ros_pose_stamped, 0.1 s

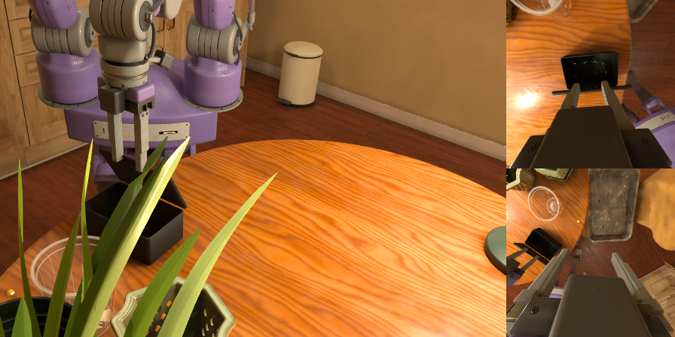R 529 -235 360, 0 0 -100, 0 -100 0, 80. L 418 8 165, 1 -1 -100, -61 -79 0, 40. Camera 1129 85 600, -83 15 -53, 13 99 9
right_pose: {position: {x: 0.5292, y: -0.2354, z: 0.3597}, orientation: {x: 1.000, y: 0.000, z: 0.001, w: 0.000}}
right_gripper: {position: 0.0800}
left_pose: {position: {x: 0.4178, y: 0.0083, z: 0.1651}, orientation: {x: 0.946, y: -0.323, z: 0.005, w: 0.002}}
left_gripper: {position: 0.0400}

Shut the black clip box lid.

right_pose: {position: {x: 0.5292, y: -0.2356, z: 0.3597}, orientation: {x: 1.000, y: 0.000, z: 0.000, w: 0.000}}
left_pose: {position: {x: 0.4332, y: -0.0049, z: 0.1518}, orientation: {x: 0.944, y: -0.322, z: -0.068, w: -0.021}}
left_gripper: {position: 0.0388}
